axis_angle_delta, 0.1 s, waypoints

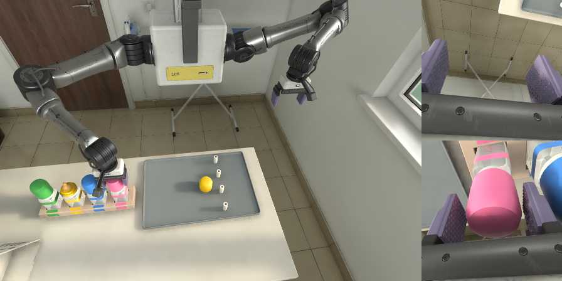R 502 -322 156, 0 0 -100, -1 -100 0, 68. L 356 346 370, 0 0 -100, 0 -100 0, 94. Base. Camera 1008 -81 940, -64 14 -76, 15 99 5

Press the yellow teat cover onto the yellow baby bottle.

right position: -0.1 -0.1 0.1; rotation: 0.80 0.01 0.60 0.3
left position: 0.0 0.0 -0.1
base: 0.0 0.0 0.0
